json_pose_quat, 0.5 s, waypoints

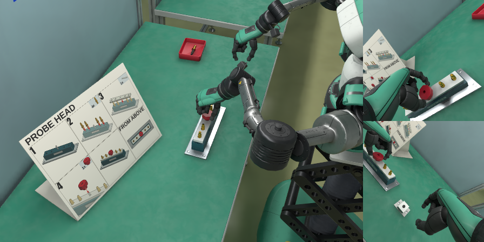R 467 -140 142, 0 0 -100, 94 34 0, 19, tips 15 23 124, 15 71 126, 6 43 74, -10 41 66, -21 39 59. L 501 148 89, 0 0 -100, -100 -7 0, 13, tips 0 -27 124, 31 -65 125, 6 -44 70, -10 -40 62, -22 -41 56. Base. Camera 203 1074 1036, 28 -64 -71, -92 -40 0
{"right": {"position": [0.467, -0.140, 0.142], "rotation": [0.001, -0.573, -0.819, -0.002], "gripper": 0.019, "thumb": [0.015, 0.023, 0.124], "index": [0.015, 0.071, 0.126], "middle": [0.006, 0.043, 0.074], "ring": [-0.010, 0.041, 0.066], "little": [-0.021, 0.039, 0.059]}, "left": {"position": [0.501, 0.148, 0.089], "rotation": [0.001, -0.733, 0.680, 0.000], "gripper": 0.013, "thumb": [0.000, -0.027, 0.124], "index": [0.031, -0.065, 0.125], "middle": [0.006, -0.044, 0.070], "ring": [-0.010, -0.040, 0.062], "little": [-0.022, -0.041, 0.056]}, "base": [0.000, 0.000, 0.000]}

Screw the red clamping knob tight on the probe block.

{"right": {"gripper": 0.018, "index": [0.015, 0.070, 0.125], "middle": [0.006, 0.044, 0.074]}, "left": {"position": [0.501, 0.149, 0.088], "rotation": [0.001, -0.733, 0.681, -0.001], "gripper": 0.026, "thumb": [0.011, -0.018, 0.124], "index": [0.020, -0.075, 0.125], "little": [-0.021, -0.041, 0.055]}}
